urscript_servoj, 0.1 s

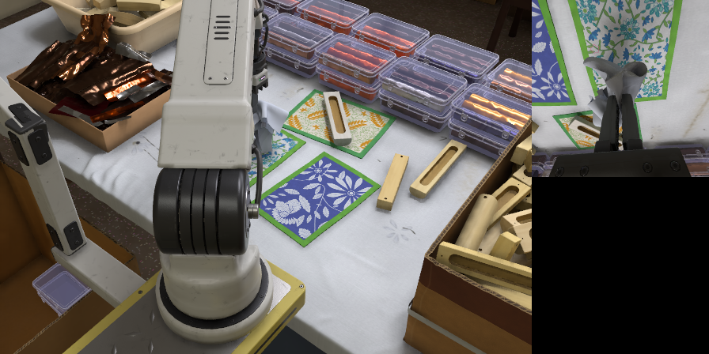R joints -37 63 69 0 48 37, 567 340 880, 0 0 -100, 0 100 0, 4. Camera -161 -313 1580, 56 48 -68, 63 -78 -2
servoj([-0.6403, 1.1036, 1.1996, -0.0025, 0.8398, 0.6419])
rq_move(242)

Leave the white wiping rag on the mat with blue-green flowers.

servoj([-0.6631, 1.1915, 1.0813, -0.0018, 0.8678, 0.6649])
rq_move(255)
